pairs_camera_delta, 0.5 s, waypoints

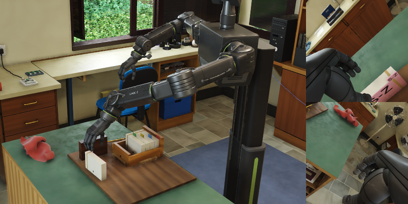R -131 -123 2249, -2 92 39, -87 17 -46, 42, tips 13 12 105, 18 66 105, 3 67 105, -10 67 102, -23 68 92. L -232 173 1695, -3 92 38, 81 -20 55, 42, tips 12 -12 105, 18 -67 106, 3 -66 105, -10 -67 102, -23 -69 91. Base. Camera 1835, 3 -92 -38

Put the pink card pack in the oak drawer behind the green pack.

R: position x=+0 y=+0 z=-1 grip=+1 thumb thumb_x=+0 thumb_y=+0 thumb_z=+0 middle middle_x=+0 middle_y=+0 middle_z=+0 ring ring_x=+0 ring_y=+0 ring_z=+0 little little_x=+0 little_y=+0 little_z=+0 | L: position x=+0 y=+19 z=+6 grip=-4 thumb thumb_x=+0 thumb_y=-3 thumb_z=+0 index index_x=+0 index_y=+3 index_z=+0 middle middle_x=+0 middle_y=+2 middle_z=+1 ring ring_x=+0 ring_y=+2 ring_z=+0 little little_x=+0 little_y=+3 little_z=+0 | base forward=+0 left=+0 turn_left=+0.0
